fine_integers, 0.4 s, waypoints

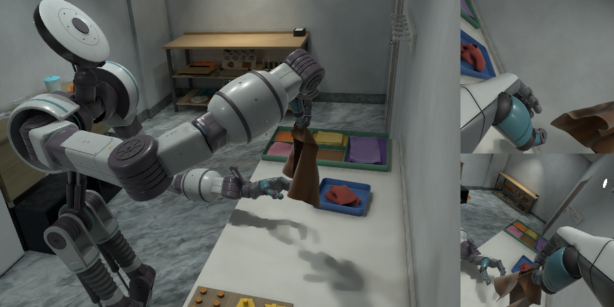R 777 -55 532, 1 17 -99, 7 98 17, 0, tips 23 55 150, 30 72 154, 6 66 151. L 718 70 202, 58 -80 16, -81 -58 2, 33, tips 21 -31 153, 30 -84 155, 6 -85 154. Base. Camera 832 -1206 1024, -21 87 -45, 98 20 -7
77718,-5480,53220,1133,31193,2686,0,2279,5482,15010,2986,7212,15419,626,6559,15138,71832,7032,20164,15028,-7475,17412,3302,2104,-3114,15300,2979,-8440,15456,578,-8470,15438,0,0,0

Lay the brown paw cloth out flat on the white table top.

77818,-5454,56845,1130,31177,2695,0,2521,7575,14039,2892,5290,14639,660,6148,14938,79810,3693,24800,11496,-7192,17633,3294,2118,-3096,15301,2977,-8446,15454,581,-8476,15434,7,1,-1
